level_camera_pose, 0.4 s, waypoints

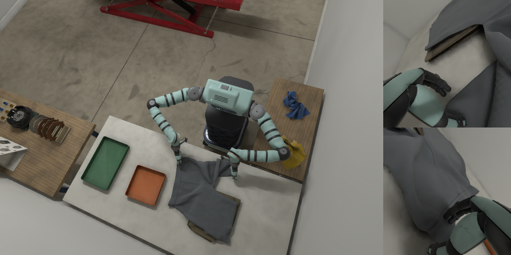R -240 1552 353, 0 100 -5, 5 -5 -100, 48, tips 13 9 105, 18 70 106, 3 70 105. L 133 1551 245, -1 100 5, -12 -5 99, 47, tips 13 -9 105, 18 -69 105, 4 -69 105. Base. Camera 1580, -9 93 36, 99 10 0
R440888338500600495505495400048t500500500i500500500m500500500 L533888311499600505488495599047t500500500i500500500m500500500 B500500500

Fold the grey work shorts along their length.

R440892338500600495505495400048 L533891311
